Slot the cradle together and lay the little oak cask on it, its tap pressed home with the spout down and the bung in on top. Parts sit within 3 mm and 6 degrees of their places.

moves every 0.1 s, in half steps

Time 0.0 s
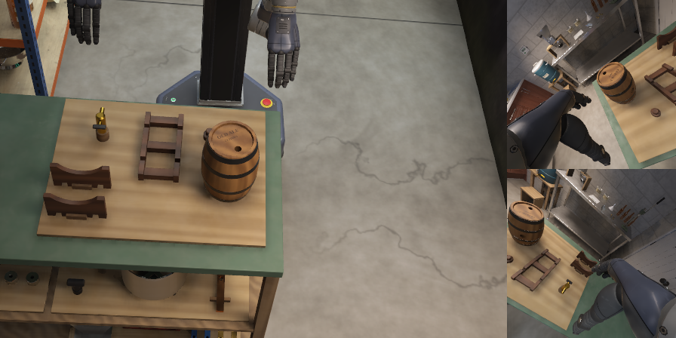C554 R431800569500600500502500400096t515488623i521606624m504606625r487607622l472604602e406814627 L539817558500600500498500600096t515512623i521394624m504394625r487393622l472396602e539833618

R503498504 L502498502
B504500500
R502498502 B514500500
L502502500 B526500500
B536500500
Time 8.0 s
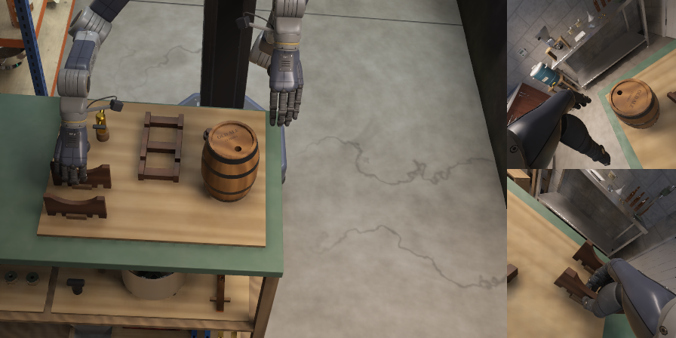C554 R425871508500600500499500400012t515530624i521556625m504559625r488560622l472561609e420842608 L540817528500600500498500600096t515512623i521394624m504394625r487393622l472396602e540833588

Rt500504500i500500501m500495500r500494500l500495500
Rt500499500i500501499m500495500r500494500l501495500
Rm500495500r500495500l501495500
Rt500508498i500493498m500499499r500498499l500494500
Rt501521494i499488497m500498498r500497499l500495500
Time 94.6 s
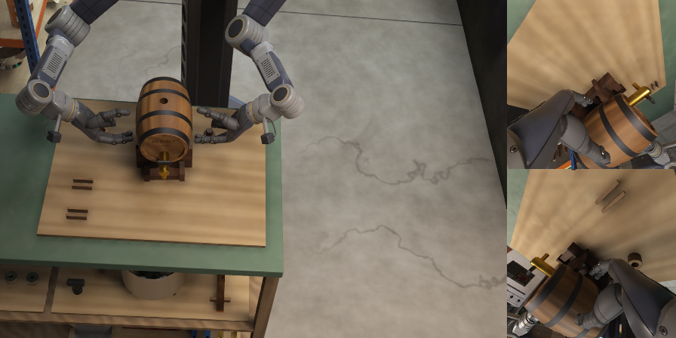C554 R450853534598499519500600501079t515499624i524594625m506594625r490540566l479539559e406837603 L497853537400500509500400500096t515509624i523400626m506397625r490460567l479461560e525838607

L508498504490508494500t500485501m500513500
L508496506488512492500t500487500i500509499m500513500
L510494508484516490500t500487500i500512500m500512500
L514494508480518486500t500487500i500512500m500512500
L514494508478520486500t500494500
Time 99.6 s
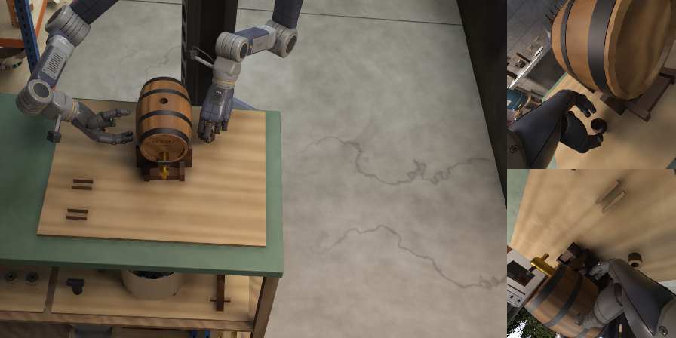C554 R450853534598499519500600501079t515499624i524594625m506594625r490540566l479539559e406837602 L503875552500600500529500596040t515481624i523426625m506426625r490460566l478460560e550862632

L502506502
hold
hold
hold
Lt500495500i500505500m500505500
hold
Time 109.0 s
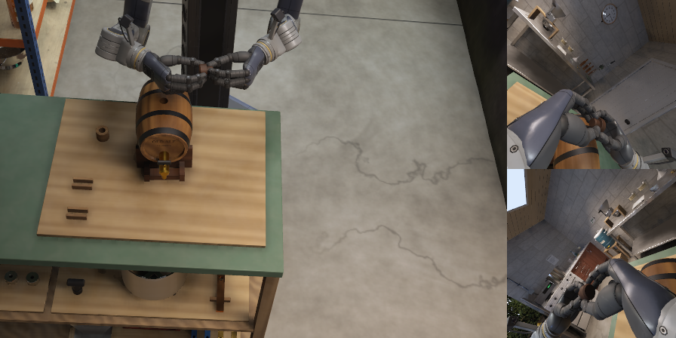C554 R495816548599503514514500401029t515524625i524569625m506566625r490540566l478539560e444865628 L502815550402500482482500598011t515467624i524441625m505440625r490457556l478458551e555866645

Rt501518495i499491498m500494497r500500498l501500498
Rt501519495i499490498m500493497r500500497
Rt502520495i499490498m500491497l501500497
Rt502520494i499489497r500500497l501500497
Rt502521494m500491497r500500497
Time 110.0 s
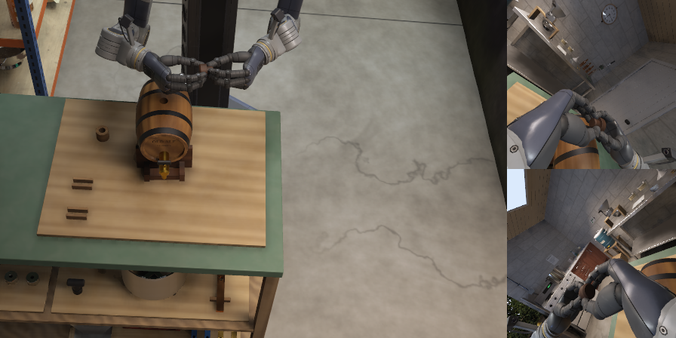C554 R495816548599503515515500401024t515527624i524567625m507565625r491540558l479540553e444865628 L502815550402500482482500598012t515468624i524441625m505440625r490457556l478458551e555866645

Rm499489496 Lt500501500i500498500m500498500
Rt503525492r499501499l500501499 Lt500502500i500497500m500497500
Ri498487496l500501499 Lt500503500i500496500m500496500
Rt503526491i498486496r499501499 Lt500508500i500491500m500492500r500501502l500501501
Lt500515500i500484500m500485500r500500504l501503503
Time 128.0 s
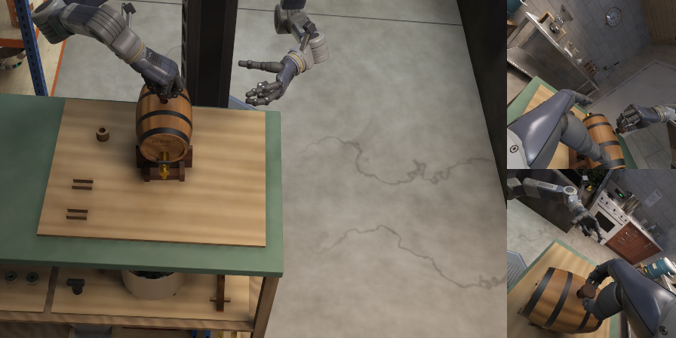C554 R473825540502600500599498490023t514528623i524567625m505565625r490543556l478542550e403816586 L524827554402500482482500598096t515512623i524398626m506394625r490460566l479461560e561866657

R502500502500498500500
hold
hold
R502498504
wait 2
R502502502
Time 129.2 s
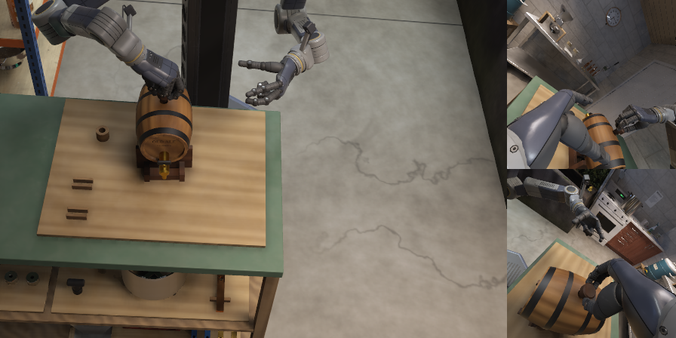C554 R473827540502600500600498491023t514528623i524567625m505565625r490543556l478542550e403818587 L524827554402500482482500598096t515512623i524398626m506394625r490460566l479461560e561866657

R502504502
R502504502
R502504502
R500504504
R500504504
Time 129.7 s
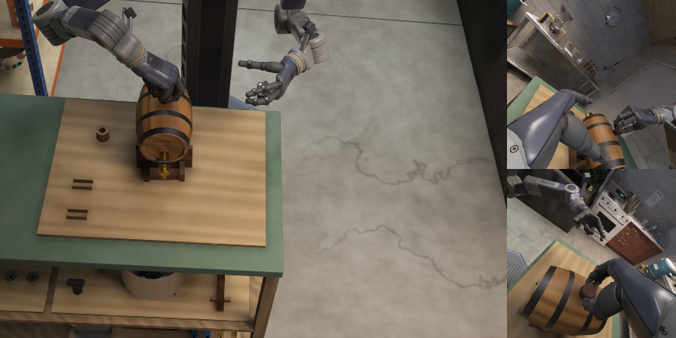C554 R473828540502600500600498491023t514528623i524567625m505565625r490543556l478542550e403819587 L524827554402500482482500598096t515512623i524398626m506394625r490460566l479461560e561866657

R500506502
R502506502
R502504502e496498502
R502504504
R500504504
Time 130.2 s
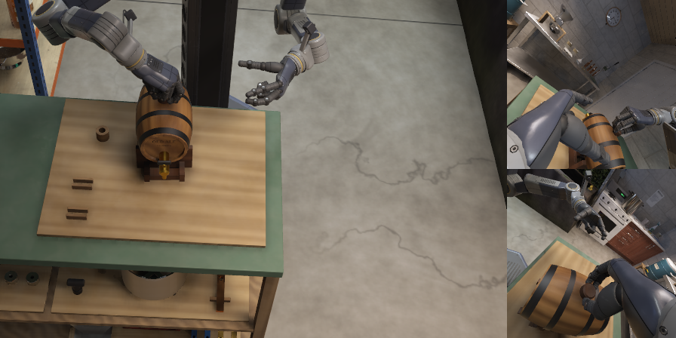C554 R473830540502600500600498491023t514528623i524567625m505565625r490543556l478542550e403819588 L524827554402500482482500598096t515512623i524398626m506394625r490460566l479461560e561866657

R500506504
R500506502
R500504502
R502504502t504528490
R502504502500500502500
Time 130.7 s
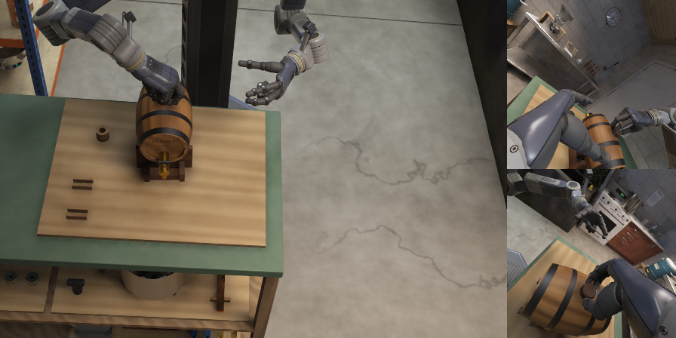C554 R473831540502600500600498490023t514528623i524567625m505565625r490543556l478542550e403820589 L524827554402500482482500598096t515512623i524398626m506394625r490460566l479461560e561866657

R502498502500500500500
R500498502500500500500
hold
hold
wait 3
R502504502
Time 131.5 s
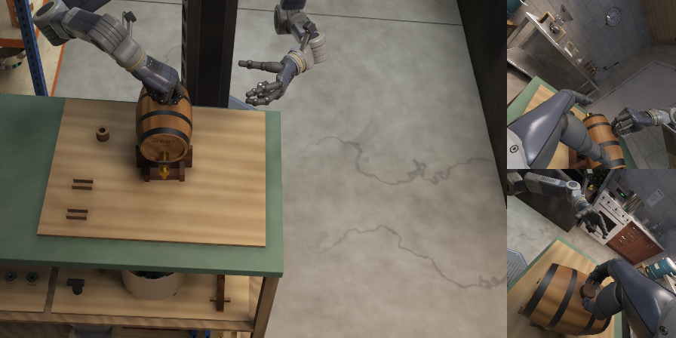C554 R473831540502600500600498490023t515528623i524567625m505565625r490543556l478542550e403820588 L524827554402500482482500598096t515512623i524398626m506394625r490460566l479461560e561866657

R502510504
R502514504
R502518502
R502520502
R500520502
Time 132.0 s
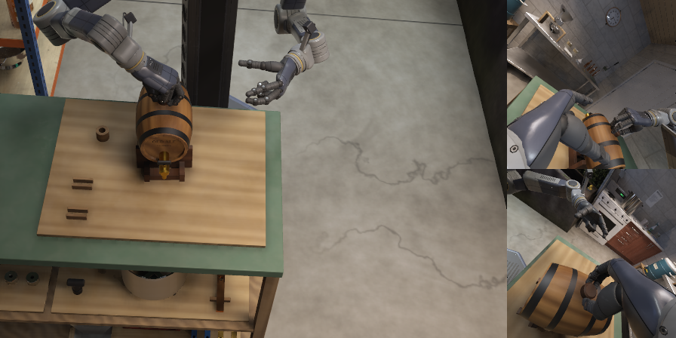C554 R473832540502600499599498490023t514528624i523567625m505564624r490543556l478542550e403821589 L524827555402500482482501598096t515512623i524398626m506394625r490460566l479461560e561866657

R500520502
R500522502
hold
R500524502
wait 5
R500522502
hold
R500524502
hold
hold
hold
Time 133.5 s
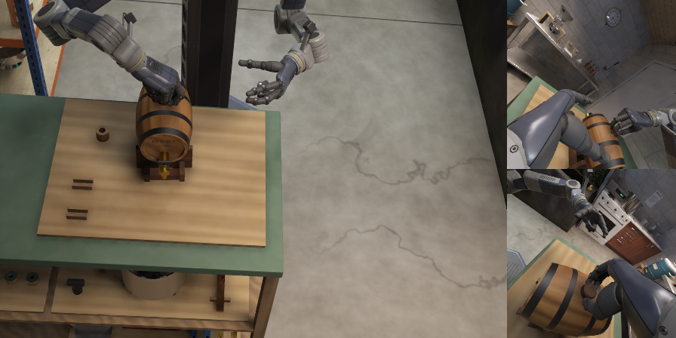C554 R473832540503600499599497490023t514528624i523567625m505564623r490543556l478542550e403822589 L524827555402500482482501598096t515512623i524398626m506394625r490460566l479461560e560866657

R500508500
R500514502
R500512502
R500508504502500502500
R500504504
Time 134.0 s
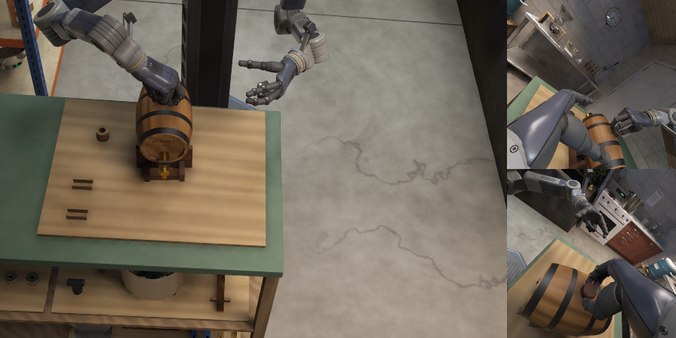C554 R473832540502600500600498490023t514528624i524567625m505564624r490543556l478542550e404821589 L524827554402500482482500598096t515512623i524398626m506394625r490460566l479461560e560866657

R500502504
R500500504
hold
R502500502
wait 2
Rt502522494i499488497m500491497
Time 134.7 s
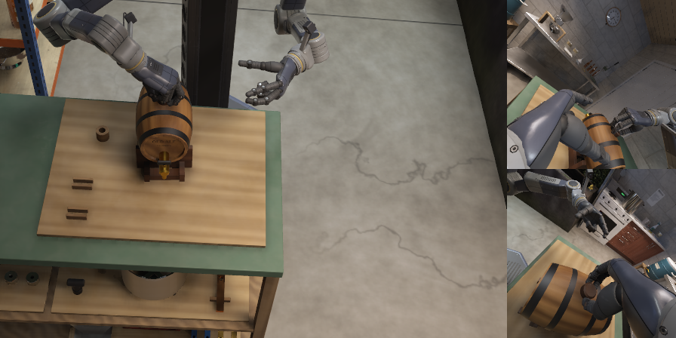C554 R473832540502600501600499491023t515528624i524567625m505565624r490543556l478542550e404821588 L524827554402500482482500598096t515512623i524398626m506394625r490460566l479461560e561866657

Rt501507498i500496499m500497499
Rt500499500i500501500m500501500
Rt500498500i499502500m500502500
Rt500497500i499503500m500503500
Rt500497500i500504500m500504500
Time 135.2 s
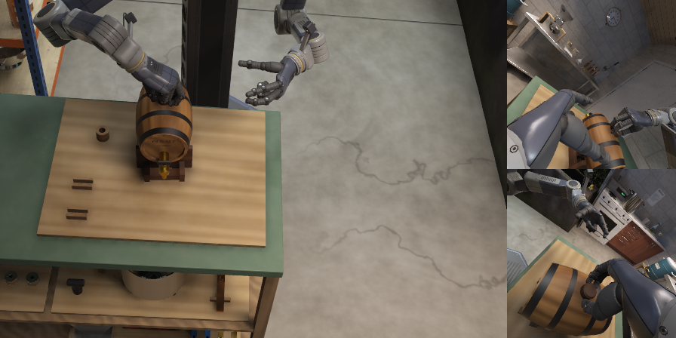C554 R473832540501600501600499490029t514524624i523570626m505568624r490543556l478542550e404821588 L524827554402500482482500598096t515512623i524398626m506394625r490460566l479461560e561866657

Rt500493500i500507500m500509501r500498504l501498504
Ri500505500m501507501r500499504l500499503
Rr500498507l501498506
Rt501499500r500499504l500499503
Rr500500504l500500502
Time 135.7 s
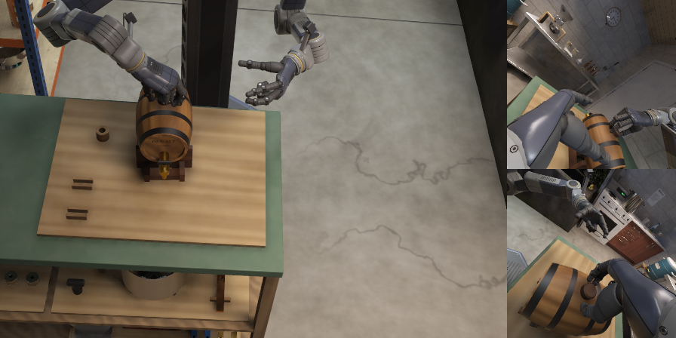C554 R473832540501600501600499491042t515518624i524576626m506575625r490541563l478540556e404821588 L524827554402500482482500598096t515512623i524398626m506394625r490460566l479461560e561866657

Rr500500502l500500502
Rr500500502
Rr500500502
Rr500500502l501500501
R500498504r500499501l501500501
R500494504
R502490502l500499501
R502484502
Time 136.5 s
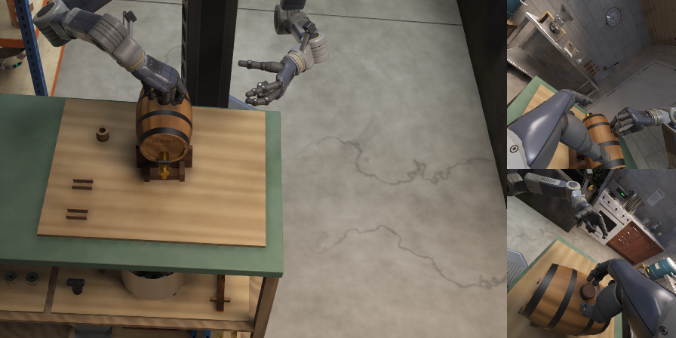C554 R473831540502600501600499491042t515518624i524576626m506575625r490540566l479539559e404821588 L524827554402500482482500598096t515512623i524398626m506394625r490460566l479461560e561866657

R500480502
R500478502
R502478504
R504480504
R502486502
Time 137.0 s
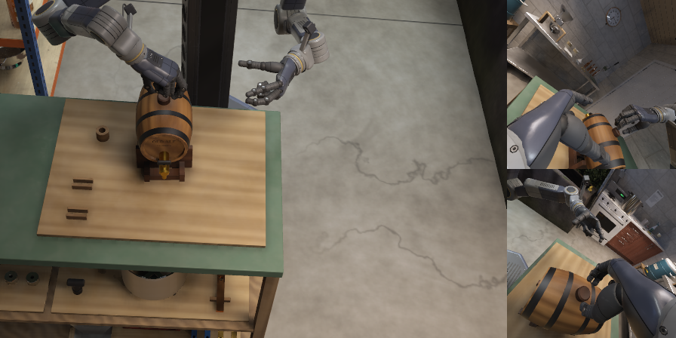C554 R473825540501600501600499491042t515518624i524576626m506575625r490540566l478539560e404817586 L524827554402500482482500598096t515512623i524398626m506394625r490460566l479461560e561866657

hold
R502498502
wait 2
Rt500503500i500495499m500496500
Rt500504500i500494499
Ri500495500m500495500
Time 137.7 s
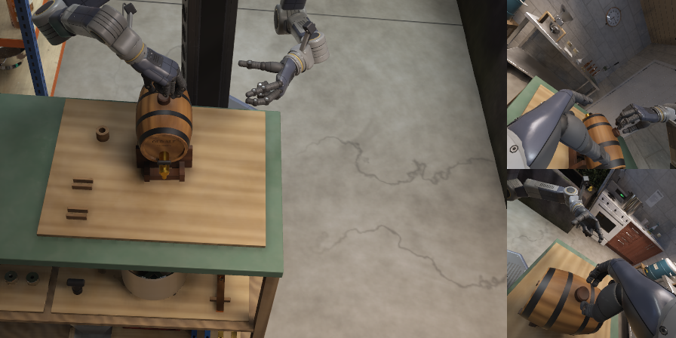C554 R473825540501600501600499490035t515521624i524571625m506572625r490540566l478539560e404817586 L524827554402500482482500598096t515512623i524398626m506394625r490460566l479461560e561866657

Rt500504500i500496500m500495500
Ri500497500
Rt500503500i500496500m500495500
Rt500503500i500496500m500495500
Rt500503500i500496500
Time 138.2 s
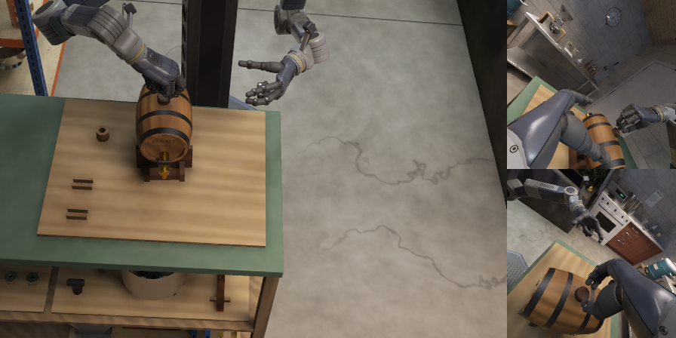C554 R473825540501600501600499490024t515526624i524565625m506564625r490540566l478539560e404817586 L524827554402500482482500598096t515512623i524398626m506394625r490460566l479461560e561866657

Rt500503500i500496500m500495500
Rt500504500i500496500m500495500
Ri500496500m500495500
Rt500504500i500496500m500495500
Rt500504500i500496500m500495500
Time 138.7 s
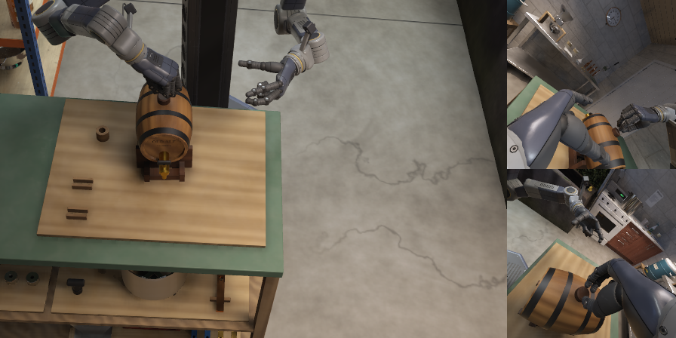C554 R473825540501600501600499490013t516530624i524559625m506557625r490540566l478539560e404817586 L524827554402500482482500598096t515512623i524398626m506394625r490460566l479461560e561866657

Rt499504500i500496500m500495500
Rt499504500i500495500m500495500
Rt500504500i500495500m500496500
Rt500504500i500495500
Rt500504500i500496500
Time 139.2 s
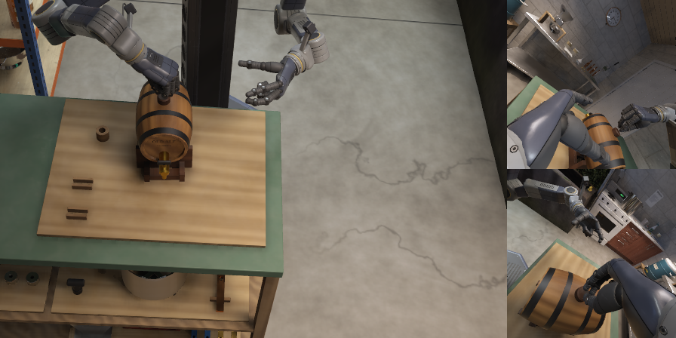C554 R473825540501600501600499490000t515537624i524553626m506551625r490540566l478539560e404817586 L524827554402500482482500598096t515512623i524398626m506394625r490460566l479461560e561866657

Rt500504500i500497500
Rt500504500
Rt500504500
Rt500502499i500498499m500499499
Rt501511496i498494498m499494497r500501498l500501499
Rt502521491i497489495m499489494r500500497l501500497
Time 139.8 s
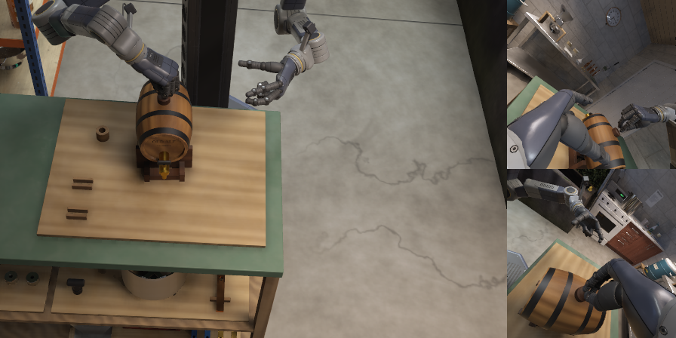C554 R473825540501600501600499490000t515541624i524550625m506550625r490540565l478539559e404817586 L524827554402500482482500598096t515512623i524398626m506394625r490460566l479461560e561866657

R502502502t501514495i498493497m499493497r500500497l501501497
R502506502498500502500t501503499i499498499m500499500r500500497
R502506502t500501500i499500500r500500497l501501498
R500506502500500502500m500500499r500500497l500500498
R500504502500500502500t500502499m500500499r500501498l500500498e496496502
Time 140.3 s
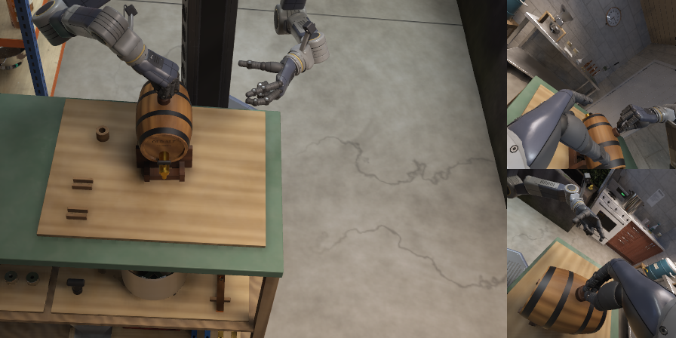C554 R473827540500600500600500491000t515541624i524550625m506549625r490540561l479540555e404818586 L524827554402500482482500598096t515512623i524398626m506394625r490460566l479461560e561866657

R502502504
R502502504t501507498i499496499m500496499r500501500
Rt502518493i498491496m499491496
Rt504527487i496486494m499487493r500501499l500501499
Rr500501498l500501498
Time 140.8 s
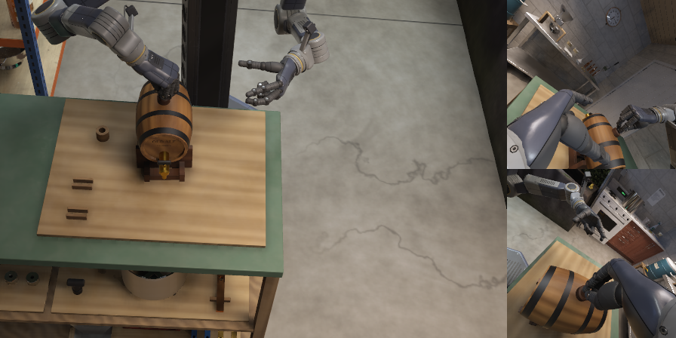C554 R474827540500600500600500490000t515544623i524549625m505548624r490541560l479540554e403817586 L524827554402500482482500598096t515512623i524398626m506394625r490460566l479461560e561866657

Ri496487494r500501497
R500506502t504523488l500501498
R500512502r499501498
R500518504t503521489i495491495m500491494
R498522504t503521489
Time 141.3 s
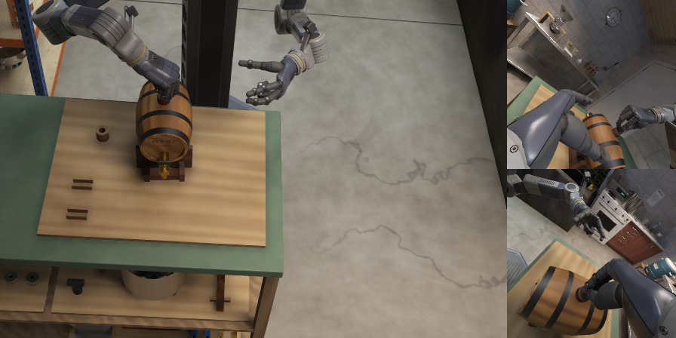C554 R474827540501600500600499490000t515547622i525545624m505547623r490543556l478542551e403818586 L524827554402500482482501598096t515512623i524398626m506394625r490460566l479461560e561866657

R496526502t503522489m500490494
R494528502
R494530502
R494532500
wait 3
R494534500
hold
hold
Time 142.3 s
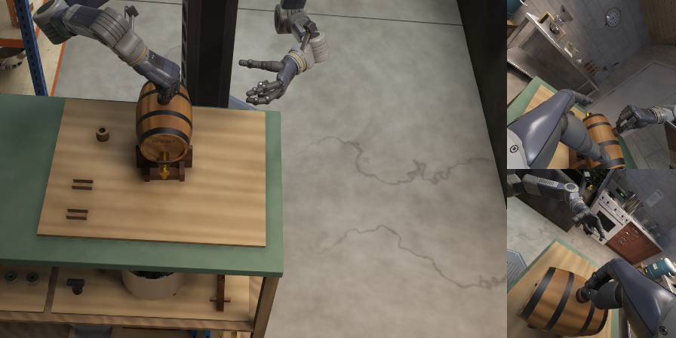C554 R474827540501600499600499490000t515548622i524545623m505547623r490543556l478542551e404818586 L524827555402500482482501598096t515512623i524398626m506394625r490460566l479461560e560866657

R494532500
hold
hold
R494534502
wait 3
R496512500500500502500
R494518500500500504500
R496512502
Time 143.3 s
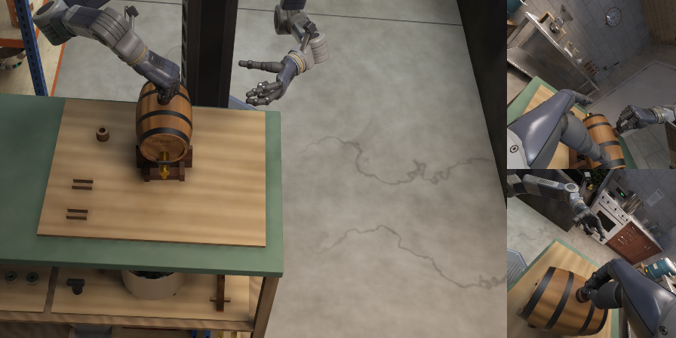C554 R474827540501600499599499490000t515548622i525545623m505547624r490543556l478542551e404818586 L524827554402500482482500598096t515512623i524398626m506394625r490460566l479461560e560866657

R496500502
R498486500i495492496
R498474500
R500478504
Ri496489495
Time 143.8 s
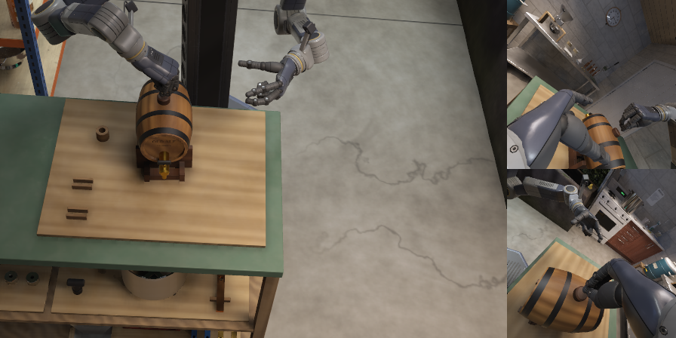C554 R473824540500600500600500490000t515549621i524548624m505547624r490543556l478542551e404816585 L524827554402500482482500598096t515512623i524398626m506394625r490460566l479461560e560866657

hold
hold
Rt502512494i496493497m500493496r500501498l500501498
Rt500504498i498498499m500498499
R502500502t499495501i499501501m501502501r500501498
Rt499494501i500501501r500500501l501499501
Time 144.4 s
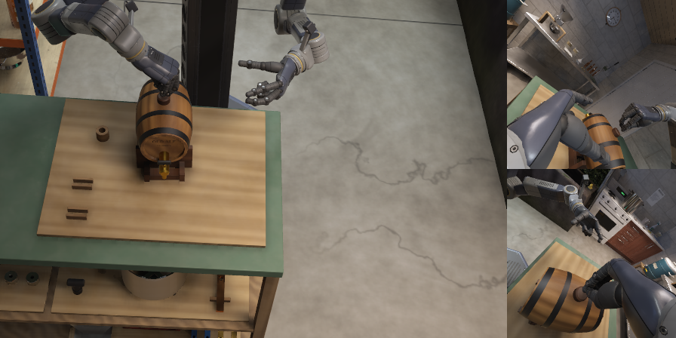C554 R473824540500600499600500490000t515548622i525549625m505548624r490544555l478543549e404816585 L524827554402500482482500598096t515512623i524398626m506394625r490460566l479461560e561866657

Rr500499503l501499503
R502500502m500502501r500498504l501498504
Ri501500500r500499503
Rt499496500i501501500m499502501r500499502l501499502
R502488502t499491502i502506502m499507503r500500502
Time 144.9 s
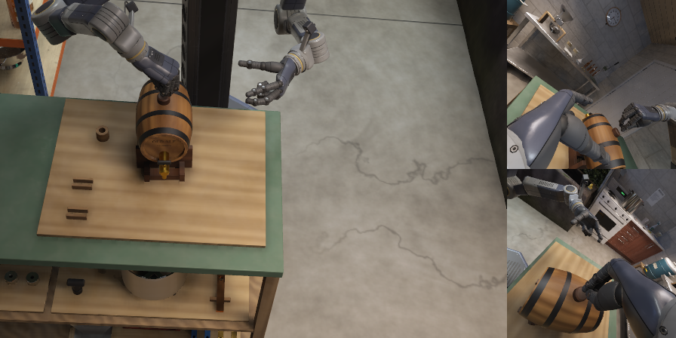C554 R474824539500600500600500490000t515546621i525549625m505548624r490542559l478540554e404816585 L524827554402500482482500598096t515512623i524398626m506394625r490460566l479461560e561866657

R502470502t499474504i505525504m499528507l500500502e498474490
R494456502t498452503i503547502m500547506r500500504
R482450500t500451499i501549497m501550499r500501504l501498503
R468456496i498530497r500500502l501498503
R454470494t501482497i497518496m501516496r500500502l501499503e486474508
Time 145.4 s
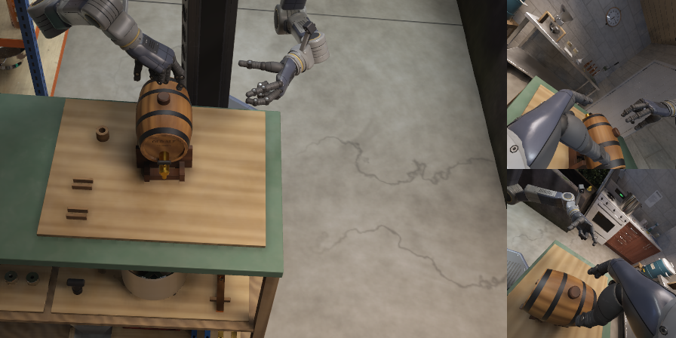C554 R470813539500600499600500490092t514493624i528597627m505602628r490542563l479539557e402808583 L524827554402500482482500598096t515512623i524398626m506394625r490460566l479461560e561866657

R444484495t501493499i497509497m501505498e474472524
R442492495e474474526
R444496495t500501500r500499501l500500501e480488524
R444500495t500501500e480480524
R444500495t500501500i499503499m501499499e478476528
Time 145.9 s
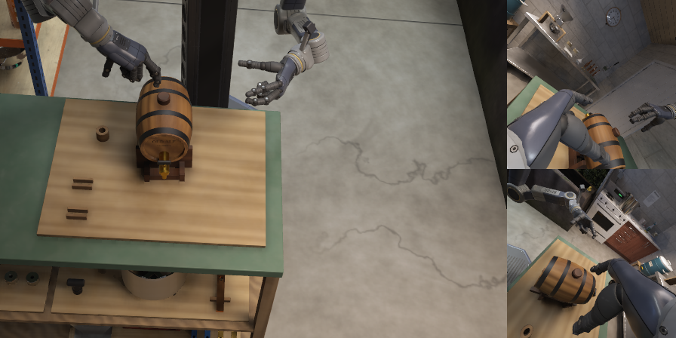C554 R454811536500600500600500490096t515488623i524603625m506607626r490541565l479539559e396803590 L524827554402500482482500598096t515512623i524398626m506394625r490460566l479461560e561866657

R442500495r500499501e484482522
R444498495e486474518
R450498492e486474520
R460498494
R468498496
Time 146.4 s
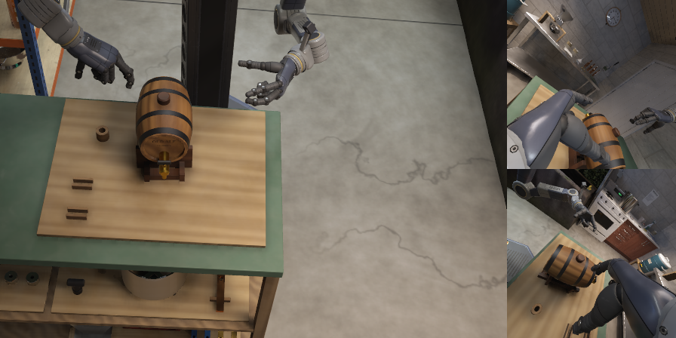C554 R439811534500600499600500490096t515488623i523606624m507606625r490540566l479539559e392797596 L524827554402500482482500598096t515512623i524398626m506394625r490460566l479461560e561866657

R476498496
R482498498e496486506
R490498500e496486506
Re500494498
R502498504
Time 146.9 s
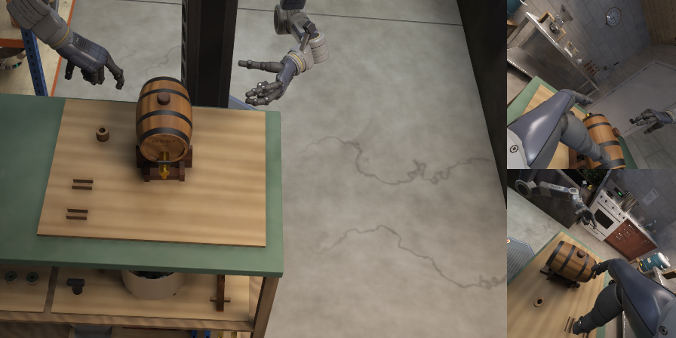C554 R434811533500600499600500490096t515488623i523606624m507606625r490540566l479539559e391796597 L524827554402500482482500598096t515512623i524398626m506394625r490460566l479461560e561866657

hold
hold
hold
hold
hold
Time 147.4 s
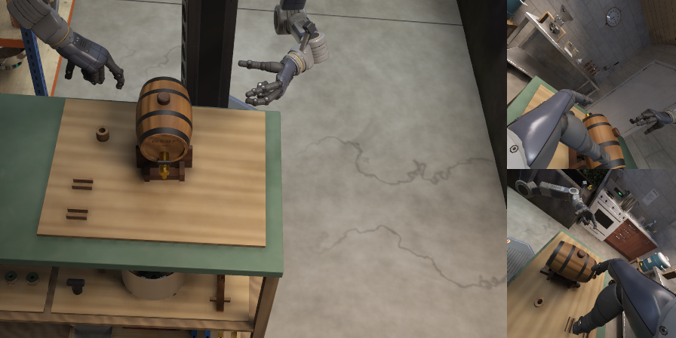C554 R434811533500600499600500490096t515488623i523606624m507606625r490540566l479539559e391796597 L524827554402500482482500598096t515512623i524398626m506394625r490460566l479461560e560866657

hold
hold
hold
hold
hold
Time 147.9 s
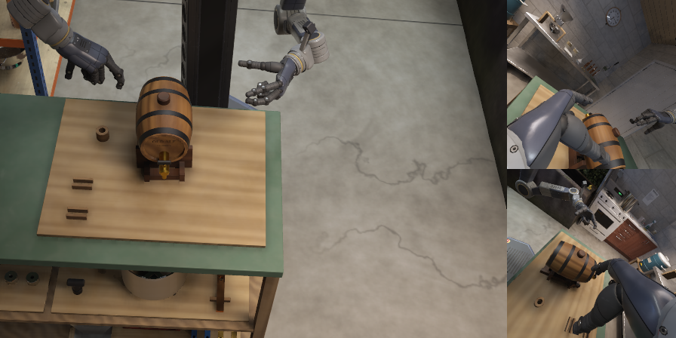C554 R434811533500600499600500490096t515488623i523606624m507606625r490540566l479539559e391796597 L524827554402500482482500598096t515512623i524398626m506394625r490460566l479461560e560866657

done
